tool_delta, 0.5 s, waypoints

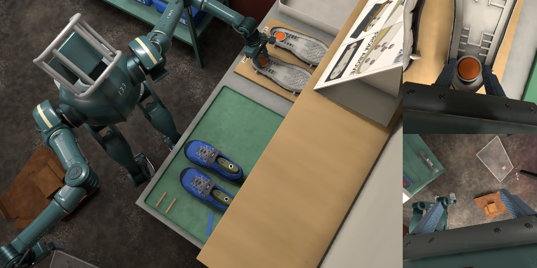R -704 1278 25, 0 100 0, -81 0 -59, 110. L 90 1454 857, 29 94 -20, -56 0 -83, 50. Base. Camera 1515, -12 93 34, 99 12 0

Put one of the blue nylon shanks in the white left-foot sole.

R500500500 L528522457497500509501 B500500500
